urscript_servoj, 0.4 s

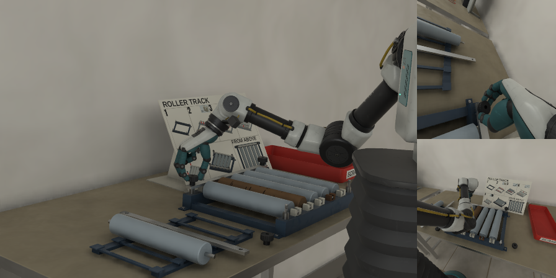R joints 23 29 87 41 -76 -21, 541 -379 91, 0 0 -100, 94 34 0, 22, tips 15 28 124, 23 65 124, 4 64 125, -10 43 56, -22 41 51. Torso joints 430. Base. Camera 327 1306 532, 10 -98 -19, -99 -11 5
servoj([0.4080, 0.5062, 1.5196, 0.7154, -1.3254, -0.3585])
rq_move(196)
set_thumb([0.015, 0.028, 0.124])
set_index([0.023, 0.065, 0.124])
set_middle([0.004, 0.064, 0.125])
set_ring([-0.010, 0.043, 0.056])
set_little([-0.022, 0.041, 0.051])
set_torso([0.430])
set_base([0.000, 0.000, 0.0000])

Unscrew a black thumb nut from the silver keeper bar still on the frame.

servoj([0.5109, 0.5361, 1.3679, 0.9323, -1.4245, -0.7405])
rq_move(235)
set_thumb([0.016, 0.066, 0.106])
set_index([0.021, 0.048, 0.118])
set_middle([0.005, 0.046, 0.117])
set_little([-0.021, 0.041, 0.052])
set_base([0.000, 0.000, 0.0001])
